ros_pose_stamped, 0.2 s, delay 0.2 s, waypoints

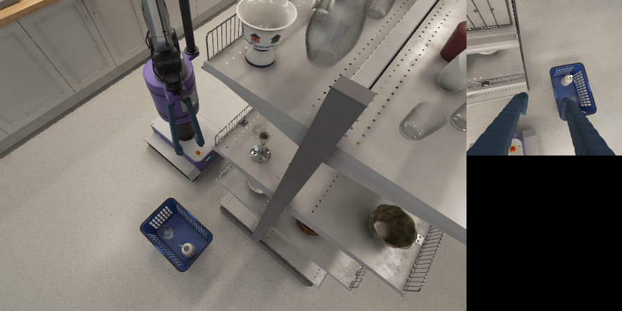R 462 -281 876, 23 -15 -96, -32 -94 8, 80. Camera 973 -592 1849, -29 37 -88, 76 65 2
pose: {position: {x: 0.4619, y: -0.2807, z: 0.8761}, orientation: {x: 0.978, y: -0.157, z: 0.125, w: 0.059}}
gripper: {position: 0.0801}

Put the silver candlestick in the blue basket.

pose: {position: {x: 0.4659, y: -0.2547, z: 0.9362}, orientation: {x: 0.982, y: -0.115, z: 0.136, w: 0.063}}
